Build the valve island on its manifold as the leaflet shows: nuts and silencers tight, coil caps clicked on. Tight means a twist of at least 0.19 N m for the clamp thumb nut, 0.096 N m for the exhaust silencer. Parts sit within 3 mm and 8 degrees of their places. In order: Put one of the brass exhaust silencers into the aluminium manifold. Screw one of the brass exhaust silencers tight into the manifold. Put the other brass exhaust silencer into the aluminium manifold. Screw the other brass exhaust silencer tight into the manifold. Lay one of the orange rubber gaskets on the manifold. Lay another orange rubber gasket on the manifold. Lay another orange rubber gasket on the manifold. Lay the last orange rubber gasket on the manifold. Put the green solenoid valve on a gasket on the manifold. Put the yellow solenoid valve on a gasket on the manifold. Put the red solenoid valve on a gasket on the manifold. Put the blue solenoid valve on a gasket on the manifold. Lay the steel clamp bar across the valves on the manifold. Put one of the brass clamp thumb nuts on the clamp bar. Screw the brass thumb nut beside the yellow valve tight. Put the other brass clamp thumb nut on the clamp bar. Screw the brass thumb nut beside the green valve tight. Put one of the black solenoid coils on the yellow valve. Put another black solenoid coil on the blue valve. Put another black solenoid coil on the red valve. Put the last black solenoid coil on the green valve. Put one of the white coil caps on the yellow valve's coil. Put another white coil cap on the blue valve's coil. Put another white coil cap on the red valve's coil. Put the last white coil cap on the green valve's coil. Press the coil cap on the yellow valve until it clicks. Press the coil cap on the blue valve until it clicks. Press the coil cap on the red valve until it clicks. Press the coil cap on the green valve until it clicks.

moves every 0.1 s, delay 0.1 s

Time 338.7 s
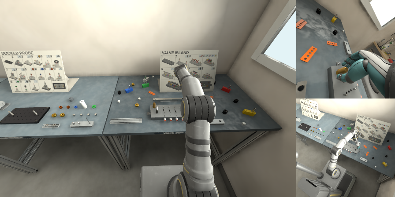C544 R567623366501600499571498430028t512519605i518559605m503559605e539566306

hold
R500500500500495500500
R500500501500475501500
R500500501500453501500
R499499501500436500500
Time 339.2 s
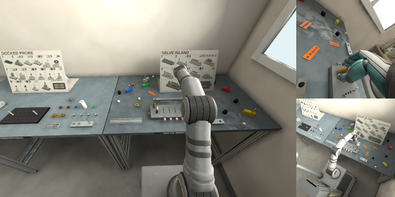C544 R567623366501600499580499441027t513519605i518559606m503559605e538564304

R499499500500430500500
R498499499500428500500
R499499499500428500500
R499498499501429500500
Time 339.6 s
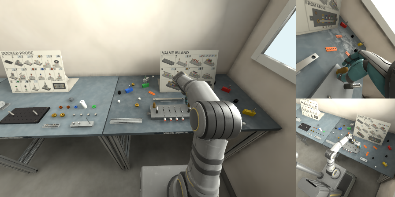C544 R567623367501600499599499516027t513519605i518559606m503559605e538554288

R499499499501431500500
R500499499501439500500
R501499499501447500500
R502498500501453500500
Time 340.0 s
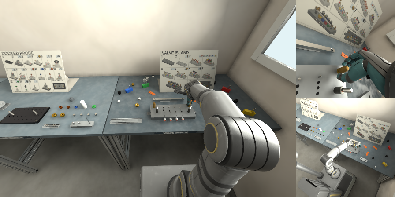C544 R566623367501600500559500581027t513519605i518559606m503559605e540549273

R502498501501455501500
R502499501501455501500
R502499501501455501500
R502498501501449501500
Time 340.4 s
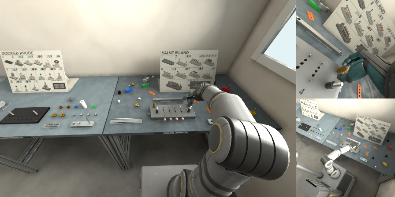C544 R566623367501600500510500599027t513519605i518559606m503559605e541549271

R501498502501441501500
R500498502501433501500
R500498502501429502500
R501498501500427502500
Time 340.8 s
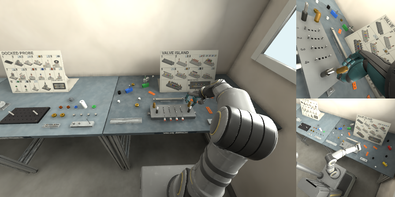C544 R565623367501600501446500584027t513519605i518559606m503559605e546551279

R502499500500427501500
R502499499499427501500
R502500499499428501500t500501500i500498500
R501500500499443501500t500506500i500494500m501496501
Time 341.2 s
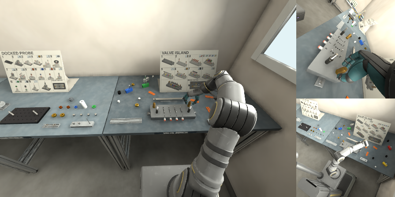C544 R565622367500600501401499515027t513519605i518559606m503559605e556560295

R501500500499465501500
Rt500505500i500494500m500495500
Rt500505500i500494500m500494500
Rt500505500i500494500m500494500
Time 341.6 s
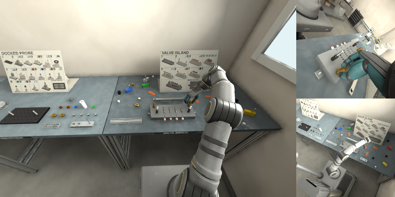C544 R565622366498600500403498474016t513525605i518553606m503555605e560570305

Rt500505500i500493500m500495500
Rt500501499i499497499m500498499
Rt500506498i499495498
Rt501510497i499493497m500497498
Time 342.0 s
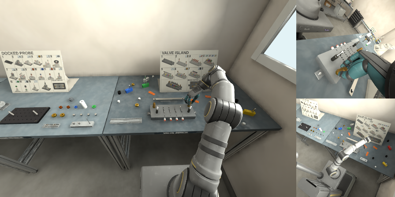C544 R565622366498600500403498474012t513526605i518550606m503551606e560570305

Rt501513496i499491496
R500500500500515500500i499491497
R499500501500537499500m500496499
R499500501500558500500t501511497
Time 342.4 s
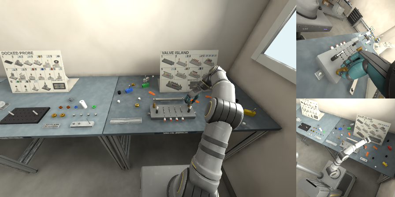C544 R565622366499600500402499482010t513528604i518549606m503551605e560569304

R499500501500568500500t501509497i500492497m501497499
R500500501500571500500t500508498i500493498
R501500501500572500500t500510497
R501500501500572500500t501511497i499493498
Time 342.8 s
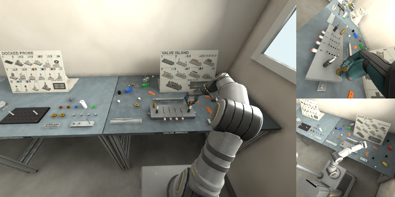C544 R565622367499600500416499555010t513527605i519549606m504551605e554557291

R501500501501572500500t501512496i499492497
R501500501500567499500m500496498
R502500501501558499500t501511497
R502500501501550500500t502510497
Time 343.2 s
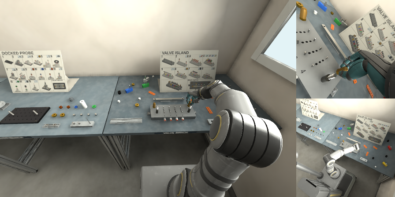C544 R566622367500600500490500600009t512529604i519549606m504552605e543549273

R501500501501546500500
R501500501500545500500
R501500501500545499500
R502500501500548499500
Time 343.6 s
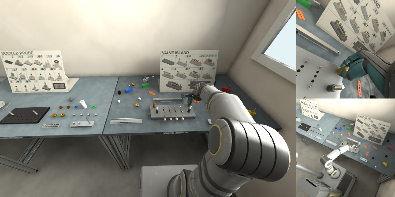C544 R566622367500600500536500593009t512529604i519549606m504552605e541548270

R503500501500556499500
R503499501500564499500
R503500501500570498500
R503500500499573498500
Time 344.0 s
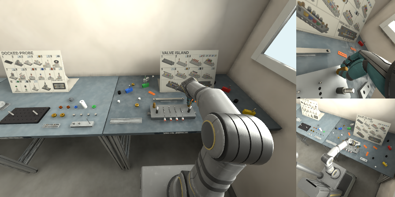C544 R566622367499600500585500553010t513529604i519549606m504552605e540549275

R503500500499573498500
R503500499499573499500
R502500498500572499500
R502500498500565499500
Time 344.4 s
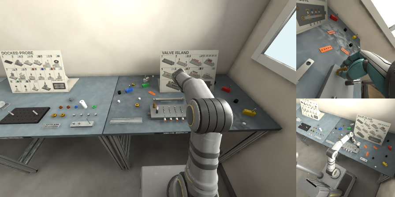C544 R567622367500600500596499472010t513527605i519548606m504550605e538556292

R501500498499544500500
R501500499499522500500
hold
hold
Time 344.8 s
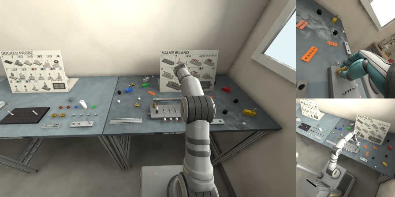C544 R567622366501600499571499430010t513527605i519548605m504550605e538565305

hold
Rt501508498i499496499m500499500
Rt500502500i500499500
Rt500499500i500501500m500501500
Rt500499500i500501500m500502500
Rt500498500i500502500m500503500
Rt500498500i500503500m500503500
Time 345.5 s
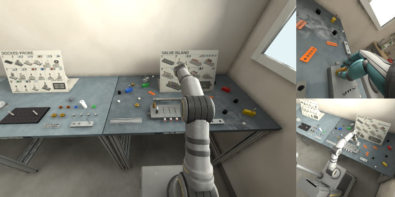C544 R567622366501600499571498430014t513524605i519550606m504551605e538566306

Rt500494499i500510499m500507500
Ri499509499
Rt500497499
Rt500499500i499502500
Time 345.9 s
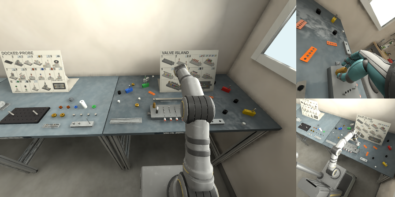C544 R567622366501600499571499430026t513520604i519558605m504558605e538566306

R500500500500493500500
R500500500500473500500
R500499500500451500500
R500499500500435500500
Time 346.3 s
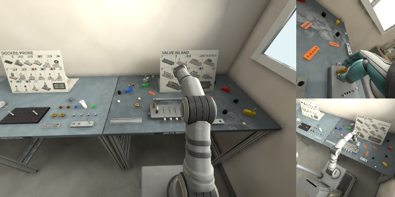C544 R567622366501600499581499442027t513519604i518559605m504559605e538564304

R499499500500429500500
R499499500500428500500
R499499500500428500500
R499499500500429500500
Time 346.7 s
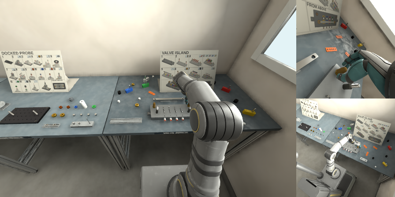C544 R567622367501600499598499518027t513519604i518559605m504559605e538553287

R499500499500432501500
R499500499501439501500
R500499500501447501500
R502498501502453500500
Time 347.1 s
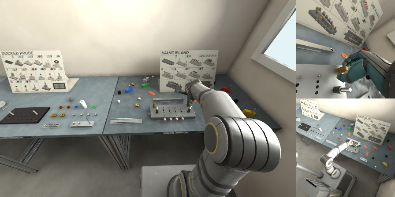C544 R566623367501600499558500582027t513519604i518559605m504559605e540549273

R503498501501455500500
R502499501501456500500
R501499501501455501500
R501499501501449501500
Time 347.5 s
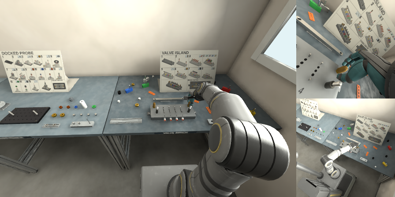C544 R566623367501600500509500600027t513519604i518559605m504559605e541549271

R501499501501440501500
R501499502501432501500
R500499502501428501500
R501499501500427501500
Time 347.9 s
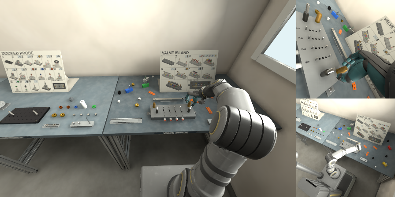C544 R565622367501600501444500583027t513519604i518559605m504559605e546551279

R501500500500427501500e533533550
R501500500499427501500
R502501499499428501500
R502501499499445501500
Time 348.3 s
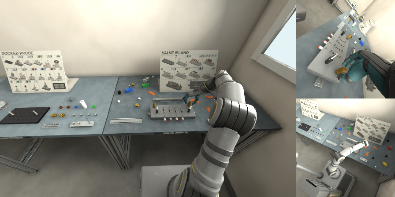C544 R565622367499600501400499503027t513519604i518559605m504559605e558564299

R501501499499468501500
R500500499499487500500
Rt500501500m500499500
Rt500505500i500496500m500495500
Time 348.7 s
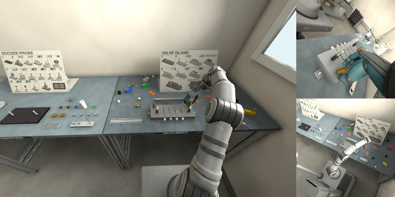C544 R565622366498600500403499474027t513519604i518559605m504559605e560569304

hold
Rt500505500i500496500m500495500
Rt500504500i500496500m500495500
Rt500504500i500496500m500495500
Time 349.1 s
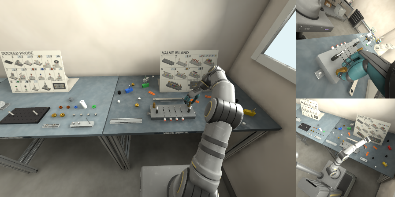C544 R565622366499600500403499474018t513524604i518555605m504554605e560570304

Rt499504500i500496500m500495500
Rt499500500i500496500m499500500
R500500500500501500500i500496500m500501500
R500500501500517500500
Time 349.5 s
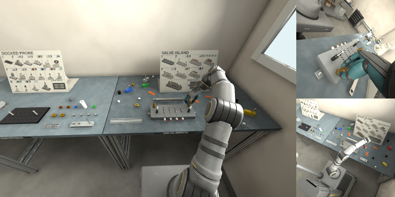C544 R565622366499600500403499474013t513525605i518551605m503551606e560570305

R500500501500539500500t500506498i500498499m500497499
R500500500500559500500t501510498i499497499m500496499
R500500500500569500500t501507499i499498499
R500499500500572500500t501507499i499497499
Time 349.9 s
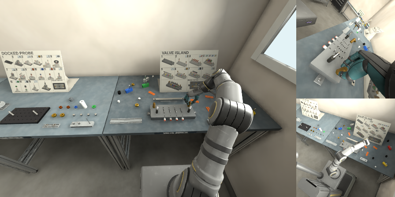C544 R565622367499600500402499518011t512527604i518550605m503550605e558563298

R500499500500572500500t501507498i500496498
R500500500501572500500t502509497i500495498
R501500500501572500500t502510497i500494498m500497499
R501499500500566500500t502510497m500496498
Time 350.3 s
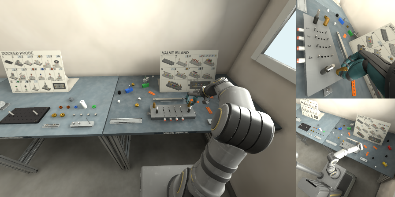C544 R565623367500600501448499586010t512528604i518550605m503550606e549552282

R501499501500557500500t502510497i499493498
R501499501500549499500i499492497m501495498
R501500501501545499500
R501500501501544499500
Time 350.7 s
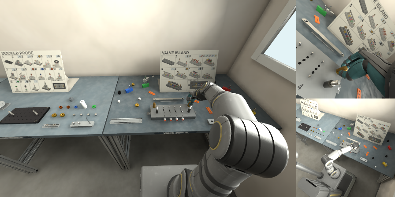C544 R566623367500600500519500598010t513529604i518551605m504550605e541549271

R500499501500544499500
R501500501500548499500
R501499501500557499500
R502499501500565498500
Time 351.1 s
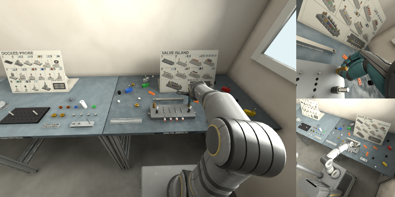C544 R566623367499600500561500579010t513529604i518551605m504551605e540549271

R503499502500570498500
R503499501499572498500
R503499501499573498500
R502499500499573499500
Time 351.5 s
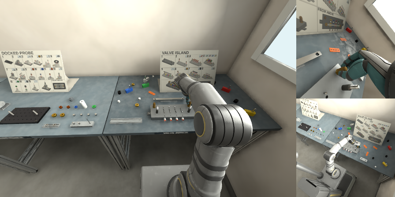C544 R567622367500600500599500512010t513527604i518550605m504549605e539552283

R502499500499573499500
R501500499499563499500
R501500500499542499500
hold
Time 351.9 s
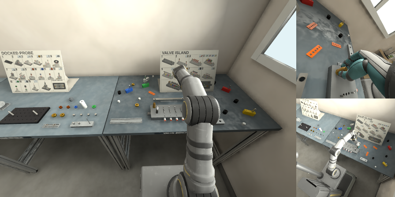C544 R567622366501600499578499437010t513527604i518550605m504549605e538562302

R501499500
Rt501510498i499495499m500498499
Rt501508498i499496499
Rt501507498i500497499
Rt501503499i500498499m500499499
Rt500500499i500500499m501500500
Rt500499500i500501500m500501500
Rt500499500i500502500m500502500
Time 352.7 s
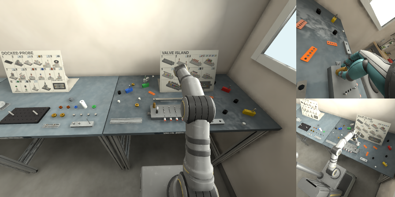C544 R567622366501600499571499430013t512525604i518550605m504550605e539566306

Rt500498500i500503500m500503500
R500500500t500496500i500505500m500505500
Rt501494500i500506500m500507500
Rt500496500
Rt500498500
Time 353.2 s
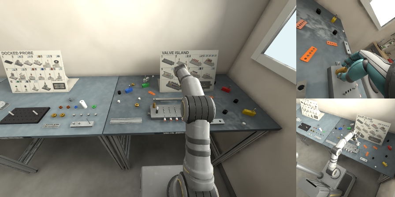C544 R567622366501600499571498430024t513520605i518556605m504556605e538566306

R500500500500499500500i500502501
R501500500500482500500
R500499500500459500500
R500499500500439500500
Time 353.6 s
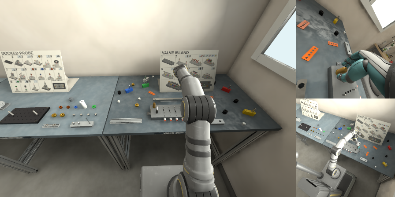C544 R567623366501600499578499437027t512519605i518559606m504558605e538565305

R499499500500431500500
R499500500500428500500
R499500500500428500500
R499500500500429500500
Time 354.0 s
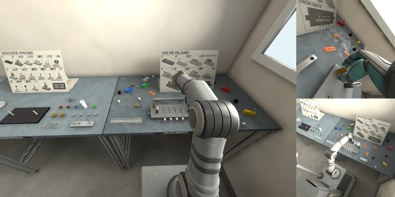C544 R567623367501600499599499510027t512519605i518559606m504558605e538554289

R499500499500430501500
R500499499500436501500
R501499500501444501500
R502499500502451500500
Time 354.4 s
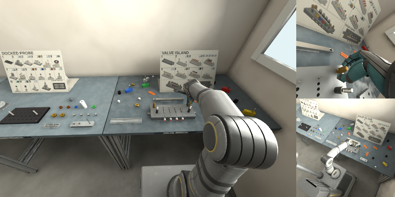C544 R566623367501600499562500578027t512519605i518559606m504558605e540549274

R502499501501455500500
R503498501501456500500
R502499501501456501500
R502499501501452501500
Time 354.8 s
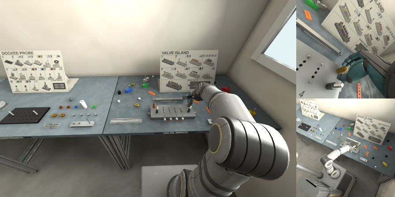C544 R566623367501600500514500599027t512519605i518559606m504558605e541549271

R500499501501443501500
R500498501501435501500
R500498501501429501500
R501499501500427501500
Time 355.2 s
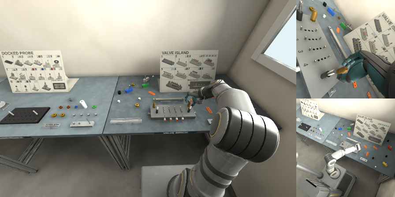C544 R565623367501600501451500587027t512519605i518559606m504558605e546550278

R502500500500427501500
R502501499499427501500
R502501499499428501500
R501501499499437501500
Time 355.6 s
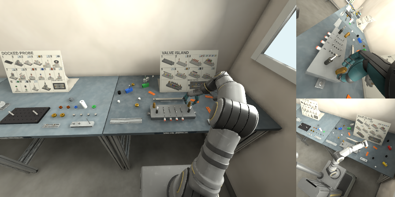C544 R565622367500600501402499521027t512519605i518559606m504558605e555559293

R501501500499458501500
hold
hold
Rt500506500i500494500m500496500
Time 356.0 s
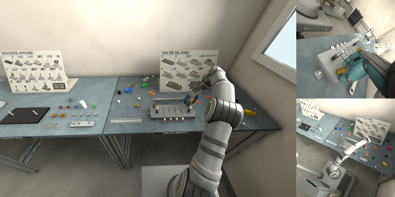C544 R565623366498600500403498475027t512519605i518559606m504558605e560569304

Ri500493500m500495500
Rt500506500i500493500
Rt500505500i500493500m500495500
Rt500505500i500493500m500495500
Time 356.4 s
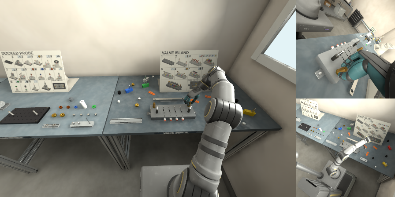C544 R565623366498600500403498475016t513525605i518552606m504554605e560570305

Rt500505500m500495500
R500500500500508500500t500500499i500498499m500495500
R500500500500530500500t500505498i499494498m500499499
R500500500500551500500t501510497i499492497m500499498
